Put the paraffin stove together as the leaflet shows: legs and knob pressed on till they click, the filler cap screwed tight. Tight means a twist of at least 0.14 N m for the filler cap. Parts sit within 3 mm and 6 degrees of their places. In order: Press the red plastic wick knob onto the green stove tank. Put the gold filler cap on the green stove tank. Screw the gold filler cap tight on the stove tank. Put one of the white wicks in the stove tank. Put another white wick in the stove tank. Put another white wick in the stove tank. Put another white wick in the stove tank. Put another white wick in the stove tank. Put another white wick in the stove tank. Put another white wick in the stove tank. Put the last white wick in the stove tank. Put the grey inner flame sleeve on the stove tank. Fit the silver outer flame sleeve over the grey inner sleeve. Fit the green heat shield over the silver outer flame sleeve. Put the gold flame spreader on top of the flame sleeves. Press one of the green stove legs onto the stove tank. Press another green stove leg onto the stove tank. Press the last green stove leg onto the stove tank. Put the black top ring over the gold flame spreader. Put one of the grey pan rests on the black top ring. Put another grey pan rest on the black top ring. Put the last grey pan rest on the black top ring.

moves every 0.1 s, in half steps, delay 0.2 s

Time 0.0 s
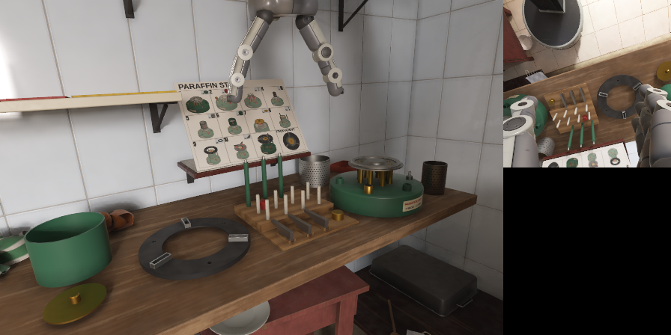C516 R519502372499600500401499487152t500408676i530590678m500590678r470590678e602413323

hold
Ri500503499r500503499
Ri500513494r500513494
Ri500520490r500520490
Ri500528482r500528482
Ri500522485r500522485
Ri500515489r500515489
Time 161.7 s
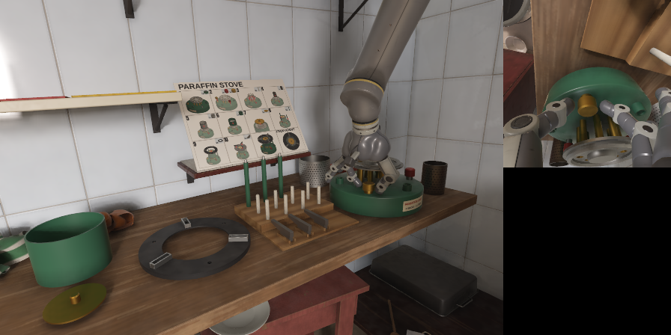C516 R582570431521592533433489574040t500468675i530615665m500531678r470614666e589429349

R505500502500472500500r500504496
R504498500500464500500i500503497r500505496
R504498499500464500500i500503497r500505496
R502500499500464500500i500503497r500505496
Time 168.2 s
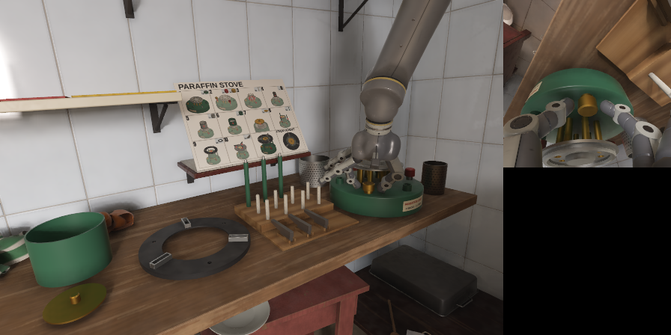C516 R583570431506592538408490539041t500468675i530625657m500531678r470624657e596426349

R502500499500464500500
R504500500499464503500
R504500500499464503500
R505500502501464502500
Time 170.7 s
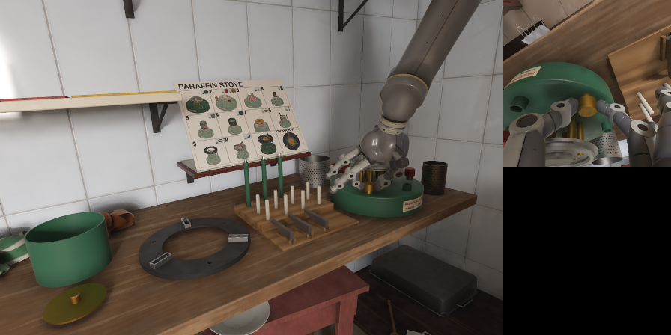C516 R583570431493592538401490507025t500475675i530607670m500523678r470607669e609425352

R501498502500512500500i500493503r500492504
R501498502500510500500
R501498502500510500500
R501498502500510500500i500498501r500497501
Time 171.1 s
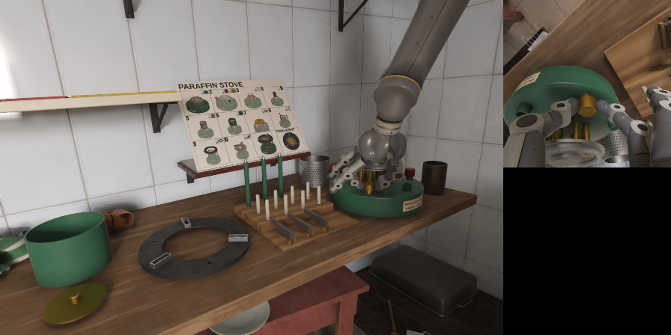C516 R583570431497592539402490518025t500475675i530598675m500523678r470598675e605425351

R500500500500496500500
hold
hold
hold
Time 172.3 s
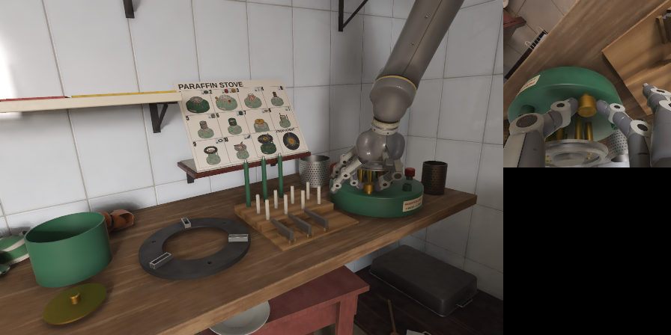C516 R583570431500592539404490525025t500475676i530595676m500523678r470594676e602425350

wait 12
Rt500507498m500489497
Rt500501500m500499500
Rt500498500m500501500
Rt500497500m500502500
Rt500496500m500503500
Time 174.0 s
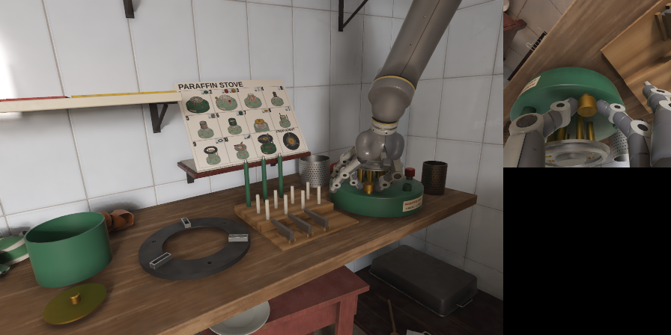C516 R583570431501592539404490527028t500473676i530595676m500525678r470594676e601426350

Rt500493500i500508496m500506500r500509496
Ri500517491m500506500r500519490
Rt500494500i500520488r500520489
Rt500495500i500516489r500517489
Ri500514490r500513490
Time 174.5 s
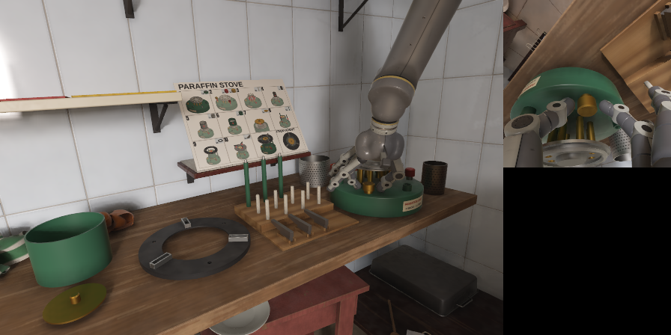C516 R583570431501592539404490527041t500467676i530609669m500531678r470610668e601425350

Ri500510492r500509492
Rr500506494
Ri500503497
Rr500502498
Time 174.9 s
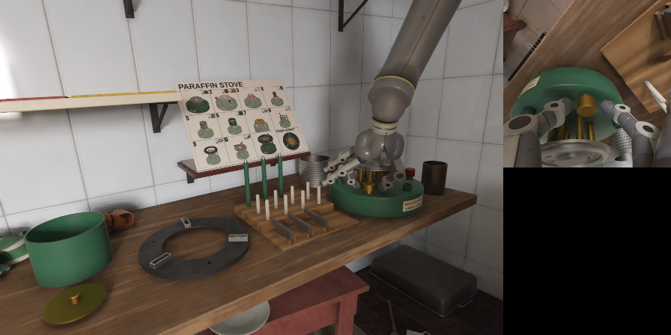C516 R583570431501592539404490527044t500465676i530622659m500532678r470622659e601425350

Rt500499500
R502498499
R502494499
R501486497t500501500i500501500
R500478494t500502500
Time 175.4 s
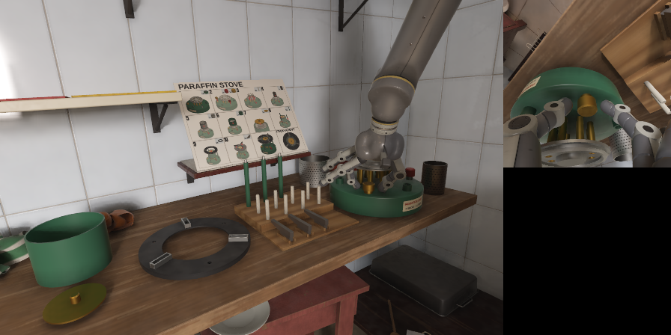C516 R583569431501592539404490527044t500464676i530624657m500532678r470624657e601425349

R497472491
R496466489498498501500
R493460488496494500500
R488460485493490498500
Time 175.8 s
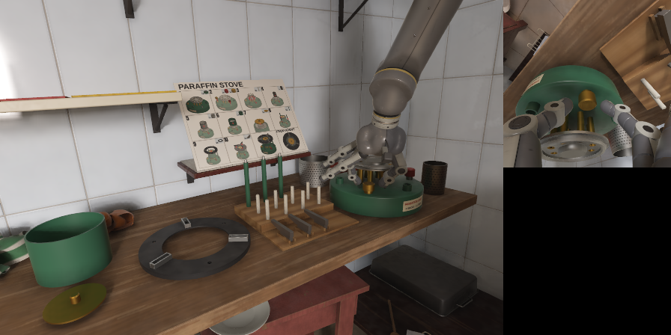C516 R583564429501592539404490527043t500466676i530625657m500532678r470624657e605422345

R476462481491484499500
R466460478489478498500
R459462477486474497500
R454470479484474497500
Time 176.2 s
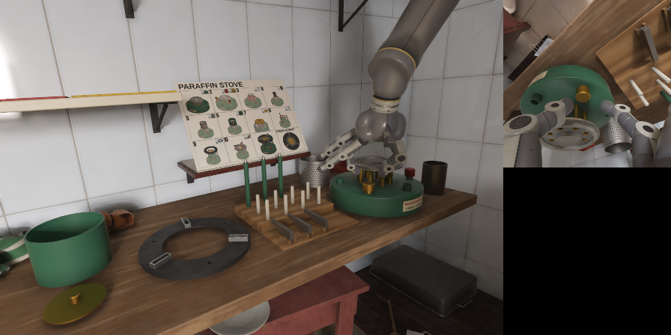C516 R579556425498594534402492518043t500466676i530625657m500532678r470624657e612419341

R442480487486476497500t500505500m500494499
R427490493486476497500
R415496495486474497500m500494500
R412502498488474496500t500504500m500496500
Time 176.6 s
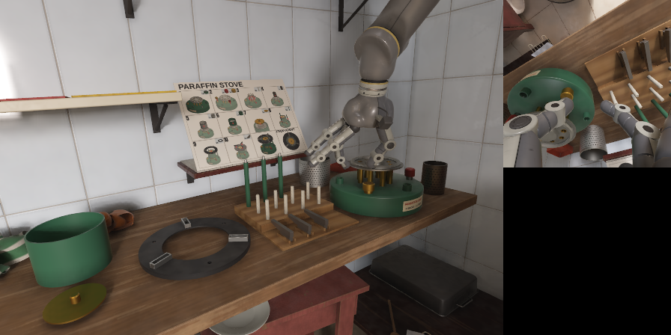C516 R567549421496597524400496499039t500468676i530625657m500529678r470624657e612420343

R408504500490476495500t500504500m500496500
R404506501490474495500t500504500m500497500
R404506501488474496500t500502500i500499501m500497499r500499501
R409506502490476495500t500505499i500496503m500492498r500497503
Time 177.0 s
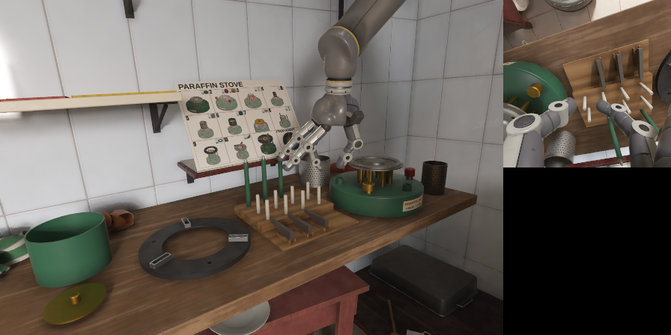C516 R547550420496599514402499480028t500472676i530625657m500524678r470624657e605427353

R411506501490476495500t500501500i500499500m500499500r500501500
R410510499490478495500t500504499i500498501m500495499r500498502
R421516499492482496500t500500501i500503498m500504502r500501499
R437522498495486498500m500503501
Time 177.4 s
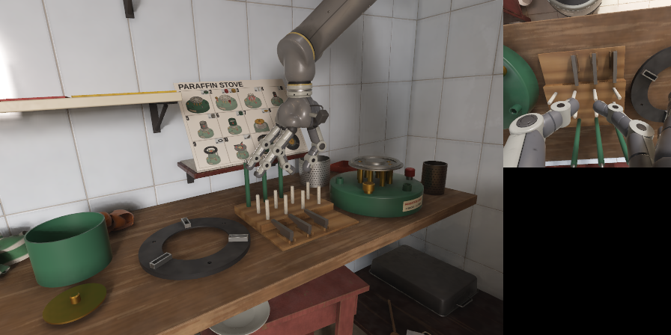C516 R527551420498600504408500462021t500476675i530622659m500519677r470624657e593438363

R454528498498492501500
R467536497499496503500
R478538499
R484534497
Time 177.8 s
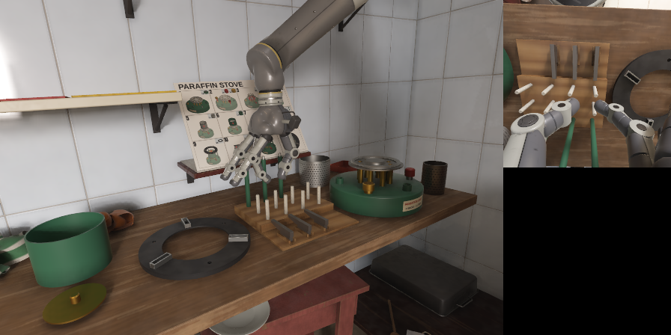C516 R514557420500600500411500454023t500476676i530625657m500522678r470624657e585447367

R489526498502500499500
R493518498
R496510500
hold
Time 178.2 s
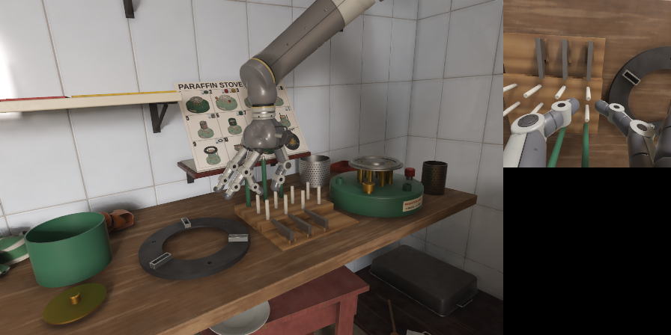C516 R511564419500600500412500453024t500475676i530625657m500522678r470624657e582450368

hold
R500500500
R500502500
R502506499
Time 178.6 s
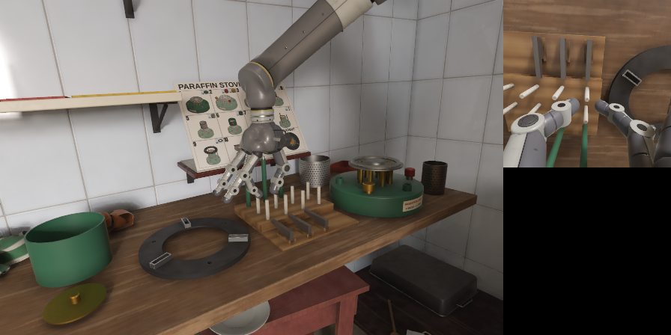C516 R510565419500600500412500453024t500475676i530625657m500522678r470624657e582451368

R502508499
R501510502
R501510502
R502510499
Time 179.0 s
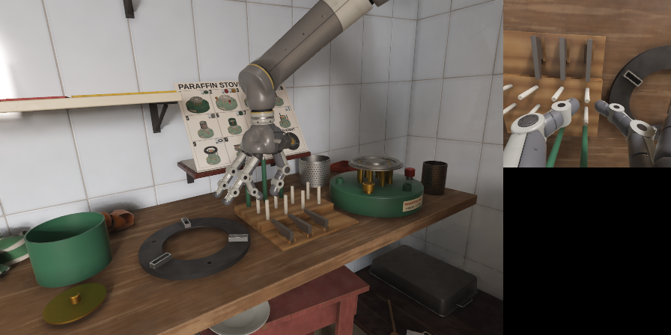C516 R510566419500600500412500453024t500475676i530625657m500522678r470624657e582451369

R502510499
R500512500
R500512500
R500510500
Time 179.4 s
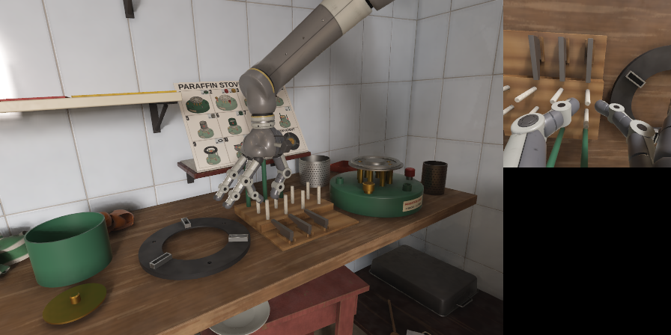C516 R511569419500600500412500453024t500475676i530625657m500522678r470624657e581453370

R500510500499500503500
R500510500
R502510499
R500508500
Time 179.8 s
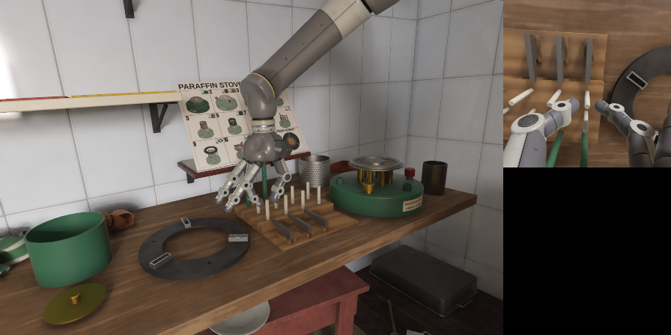C516 R511571419499600500412499453024t500475676i530625657m500522678r470624657e582454371

R500506500
hold
hold
hold
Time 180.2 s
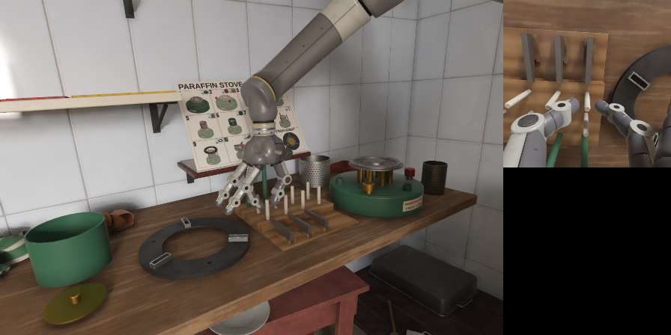C516 R511573419499600500412499453024t500475676i530625657m500522678r470624657e581454371

Rt500506500m500495500
hold
Rt500506500m500495500
Rt500506500m500495500
Rt500506500m500495500
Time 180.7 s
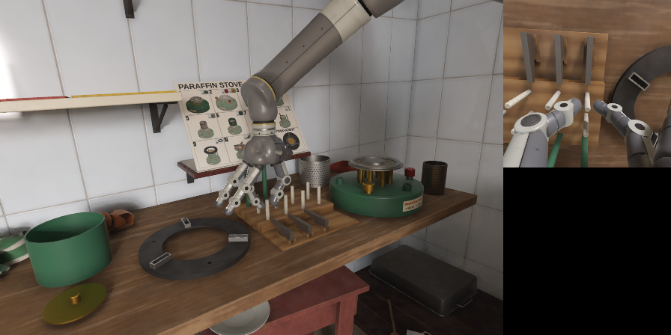C516 R511572419499600500412499453016t500480676i530625657m500519678r470624657e581454371

Rt500506500m500495500
Rt500506500m500498500
Rt500503498m500494497r500499501
Rt500506497i500496503m500488495r500494505
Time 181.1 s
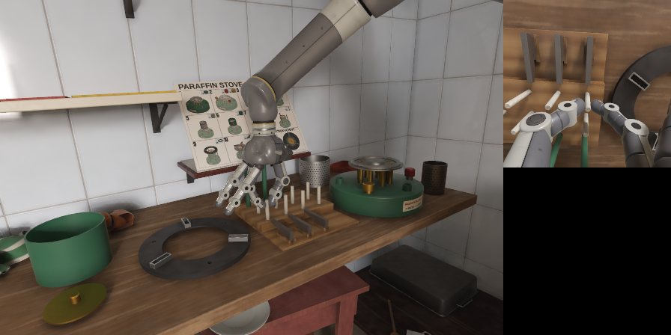C516 R511572419499600500412499453007t500485677i530625657m500515679r470624657e581454371

Rt500508495i500492507m500483492r500493506
Rm500485494r500492506
Rt500509496i500492506m500485494r500492506
Ri500492506r500492506
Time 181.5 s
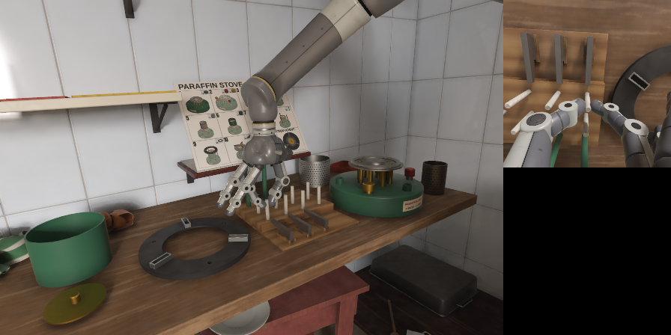C516 R511572419499600500412499453005t500486675i530619662m500514678r470618662e581454371

Ri500492506r500492505
R502500499i500492505r500492505
Ri500493504r500492505
Ri500497502r500492505
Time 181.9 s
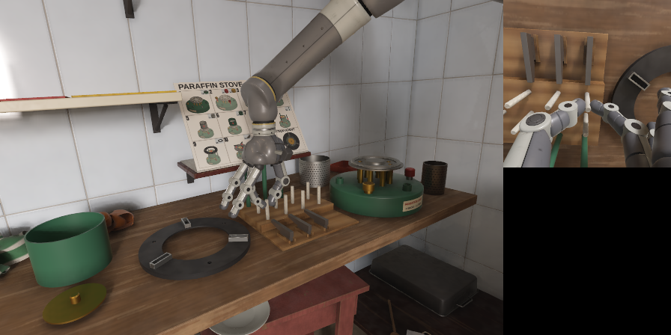C516 R511573419499600500412499453005t500486675i530610669m500514678r470608669e582454371

R500498500i500495503r500492505
R500494500i500494503r500492504
R500488500i500497502
R500480500i500498501
